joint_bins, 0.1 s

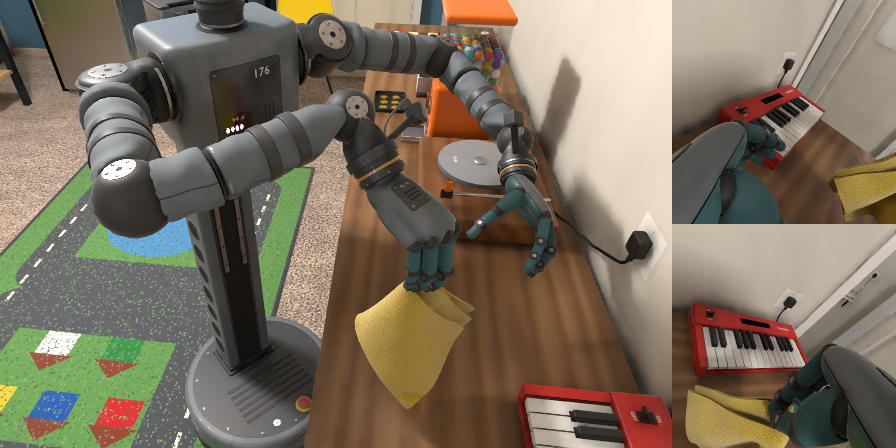R joints 92 19 -82 103 47 -88 77, 516 30 255, 17 1 -98, 98 8 17, 0, tips 14 40 124, 21 48 125, 3 54 127, -13 47 121, -27 49 110. L joints 43 75 -59 93 147 -28 -6, 501 230 175, 8 -88 -47, -100 -9 0, 90, tips 15 6 125, 21 -99 125, 4 -99 126, -12 -100 121, -28 -99 105. Torso joints 741. Camera 773 -328 697, -60 48 -65, 62 78 1

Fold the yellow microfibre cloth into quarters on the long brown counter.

126 130 124 138 113 127 137 1 128 128 128 128 128 128 128 128 128 128 128 128 128 128 128 128 128 128 128 128 128 128 238 128 128 128 128 128 128 128 128 128 128 128 128 128 128 128 128
